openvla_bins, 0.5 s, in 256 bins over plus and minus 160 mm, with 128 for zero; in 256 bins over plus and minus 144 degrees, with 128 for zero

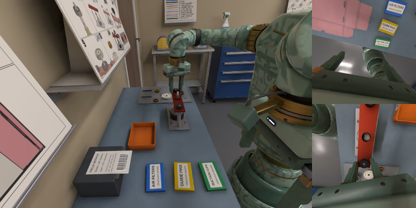R 94 -71 702, 4 85 53, -95 19 -24, 36. L 194 114 268, 5 85 53, -1 -53 85, 110. Base. Camera 434, -4 -85 -53

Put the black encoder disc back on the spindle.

128 119 122 128 128 128 83 128 128 128 128 128 128 255 128 128 128
